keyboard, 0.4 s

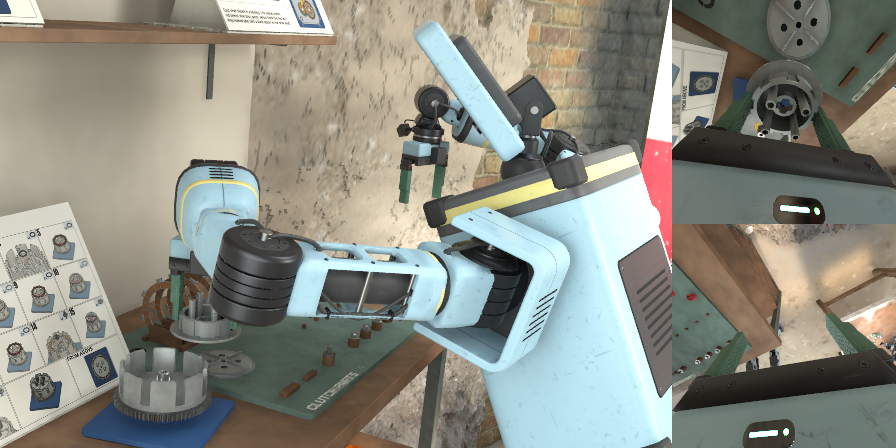R 222 379 1901, 0 100 0, 67 0 74, 110. L -159 470 1270, 0 100 0, 98 0 -18, 81. Base. Camera 602, 2 24 97, 100 -9 0

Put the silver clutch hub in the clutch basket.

L> a30 f3 s63 e2 x10
